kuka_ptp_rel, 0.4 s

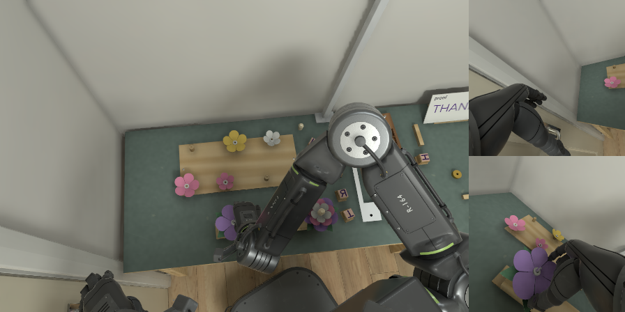R joints 116 -2 -122 123 71 -79 152, 387 25 106, 3 6 -100, 91 -41 0, 42, tips 12 2 105, 13 77 106, 5 37 58, -8 35 52, -18 33 47. L joints 27 137 14 137 117 -68 66, 328 269 388, 0 0 -100, -94 -34 0, 81, tips 13 10 103, 18 -89 104, 3 -90 105, -11 -90 102, -24 -88 86. Torso joints 704. Base. Camera 246 120 979, 32 -19 -93, -51 -86 0

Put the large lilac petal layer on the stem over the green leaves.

R: GRIP(43.1)
R: SET_thumb({thumb_x -0.2, thumb_y -5.4, thumb_z -0.4})
R: SET_index({index_x -0.1, index_y 4.8, index_z 0.2})
